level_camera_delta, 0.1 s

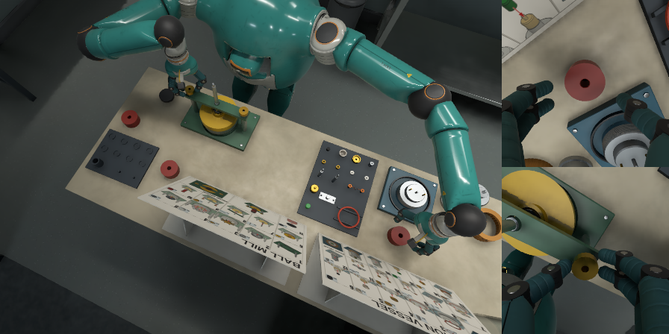R -196 770 543, 1 100 0, -99 1 -15, 30, tips 0 -24 145, 12 23 146, -12 23 147. L 466 852 101, 0 100 0, -51 0 86, 73, tips 0 45 145, 12 -45 146, -12 -45 146. Base. Camera 917, 0 94 34, 100 0 0

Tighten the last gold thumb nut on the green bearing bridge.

R500500500500500500498t500502500i500498500m500498500 L500500500500500500501t500500500i500500500m500500500 B500500500
